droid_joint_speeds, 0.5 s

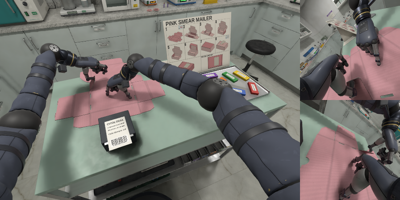R joints 77 -4 -85 50 96 -53 -35, 589 161 882, 1 1 -100, 16 99 1, 72, tips 14 -13 122, 14 104 124, 6 44 69, -10 41 61, -22 40 56. L joints 58 29 -23 51 80 -81 -63, 682 268 926, 10 -18 -98, -44 87 -21, 31, tips 15 -15 107, 16 -78 107, 6 -44 74, -10 -40 66, -22 -39 60. Torso joints 671. Base. Head 0 49. Camera 124 -1 1380, 66 0 -75, 0 -100 0

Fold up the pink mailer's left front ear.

[0.00, 0.00, 0.00, 0.01, 0.00, 0.00, 0.00, 0.41, 0.000, -0.003, 0.000, 0.000, 0.000, 0.001, 0.000, 0.000, -0.002, 0.000, 0.000, 0.000, 0.000, 0.000, 0.000, -0.26, 0.39, 0.22, 0.50, 0.19, -0.24, 0.13, 0.68, 0.000, -0.002, 0.001, 0.000, 0.000, 0.000, 0.000, 0.000, 0.000, 0.000, 0.000, 0.000, 0.000, 0.000, 0.000, 0.000, 0.000, 0.000, 0.000, 0.00, 0.00]
